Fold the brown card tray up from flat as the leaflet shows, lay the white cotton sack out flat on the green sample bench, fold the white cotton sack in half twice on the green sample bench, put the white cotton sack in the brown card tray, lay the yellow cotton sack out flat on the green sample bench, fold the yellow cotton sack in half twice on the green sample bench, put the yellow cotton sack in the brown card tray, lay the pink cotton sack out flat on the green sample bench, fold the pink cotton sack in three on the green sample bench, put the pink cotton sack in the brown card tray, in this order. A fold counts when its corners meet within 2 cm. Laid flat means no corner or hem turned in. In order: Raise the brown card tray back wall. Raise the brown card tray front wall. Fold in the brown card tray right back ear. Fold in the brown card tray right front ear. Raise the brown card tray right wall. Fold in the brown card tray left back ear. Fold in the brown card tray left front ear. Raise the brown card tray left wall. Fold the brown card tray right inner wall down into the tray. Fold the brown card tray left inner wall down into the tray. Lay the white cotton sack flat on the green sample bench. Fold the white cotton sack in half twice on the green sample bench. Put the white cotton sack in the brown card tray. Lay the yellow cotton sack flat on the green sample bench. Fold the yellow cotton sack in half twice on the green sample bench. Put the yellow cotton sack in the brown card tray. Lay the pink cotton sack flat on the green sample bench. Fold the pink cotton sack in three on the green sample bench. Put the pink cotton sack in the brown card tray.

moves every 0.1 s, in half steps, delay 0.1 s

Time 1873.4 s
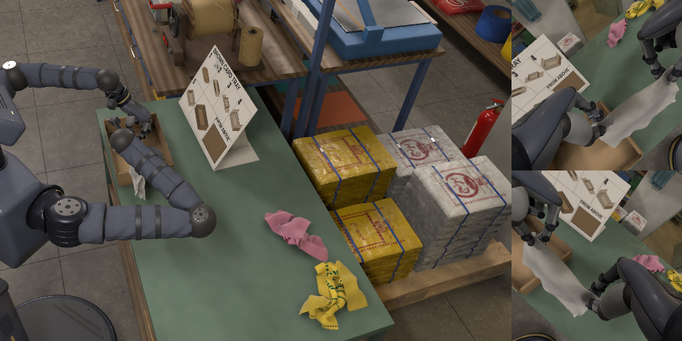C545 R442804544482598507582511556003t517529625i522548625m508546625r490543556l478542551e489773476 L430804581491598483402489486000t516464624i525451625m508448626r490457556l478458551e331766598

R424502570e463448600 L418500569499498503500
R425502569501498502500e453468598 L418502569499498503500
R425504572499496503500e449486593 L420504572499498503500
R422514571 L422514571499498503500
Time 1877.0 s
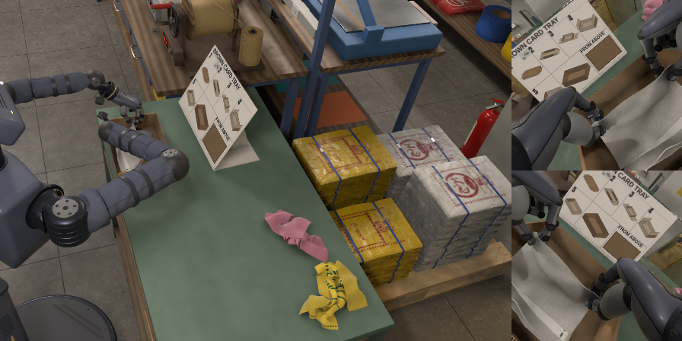C545 R434835594507598516580485558003t518530625i522548625m508546626r490543556l478542551e468771518 L421835631517598492403515484000t516464624i525451625m508448626r490457556l478458551e317788599

R539538516508500480500 L539538516508500480500
R531540511507500483500 L531540511508500485500
R522540507505500488500 L520540508505500488500
R511532503 L511534503
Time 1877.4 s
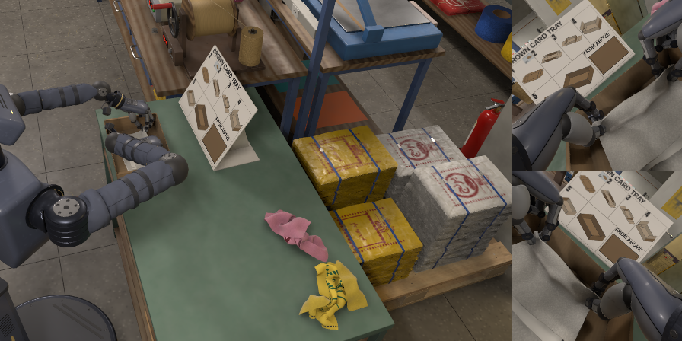C545 R443844598519596521577472557003t518530625i522548625m508546626r490543556l478542551e467776518 L429843634529596496405528484000t516464624i525451625m508448626r490457556l478458551e323797595

R503524501 L505524502
R500512500 L501512502
hold
hold
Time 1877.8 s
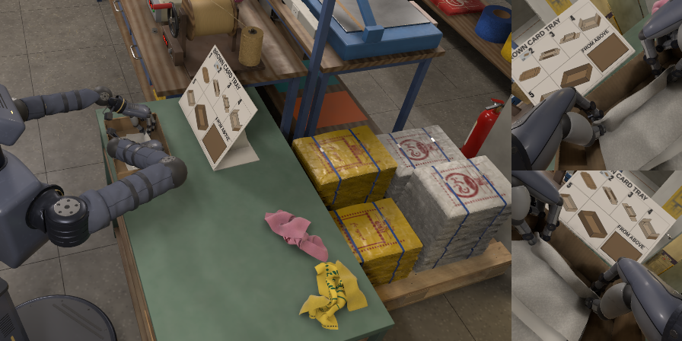C545 R444848598521595522576470557003t518530625i522548625m508546626r490543556l478542551e466779519 L430847635531595497406530485000t516464624i525450625m508448626r490457556l478458551e326800594

hold
Rt500522492i498489495m497492494r500499501 Lt502479492i496508496m497510494r500500501l500500501
Rt499510497i502505501m499504498r500498503l501498502 Lt500493497i498497500m498498498r500501502
Rt498497499i502517501m500519500r500499505l501497505 Lt500509500i500483501m499485500r500501505l501501504
Rt497491500i501520500m500523500r500498506l501498507 Lt500515501i500485500m500482500r500502505l501502505
Rt497488501i500520500m499521500r500499504l500499506 Lt500517501i500481499m500484500r500501504
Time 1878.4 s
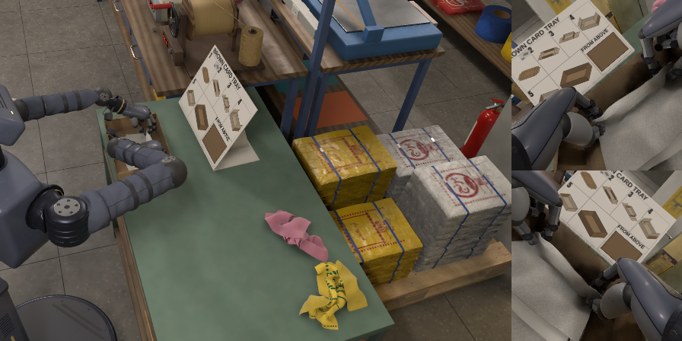C545 R444848598521595522576471557008t518532624i523555626m507554625r490542559l479540553e467779519 L430848635531595497406530484004t515463623i524444626m506443625r490458558l478458553e326800594

Rt497488501i500510499m499510500l500500503 Lt500509500i499490499m500493500
Rt498489501i500503499r500500502l500500502 Li500495500r500500502l500500502
Rt498490501m500502500 Lt500502500r500500502
Rt499491501i500499500r500500502 Lt500501500r500500502l500500502
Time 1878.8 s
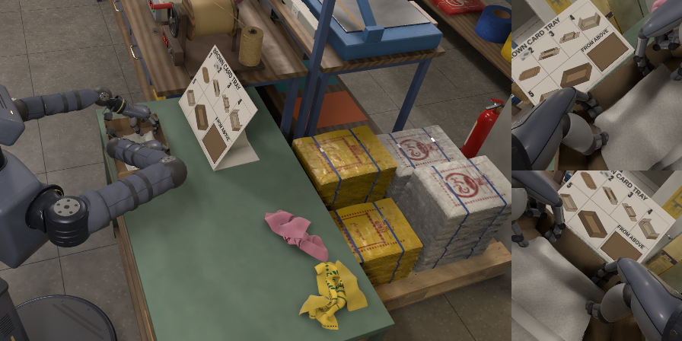C545 R444848598521595522576470557032t515525624i523573625m506572625r490541563l479539559e466779519 L430848635531595497406530485035t515478624i524428625m507428625r490459562l478460556e326800594

Rt499491501r500500502 Lr500500502
Rt499491501 Lt500500501
L500500500r500501501l501501501
Rm500503501 Lr500501501
hold
R499496498499500503500t500491501 L500490500499500503500
R498476496496500506500e505480497 L496472500498500505500
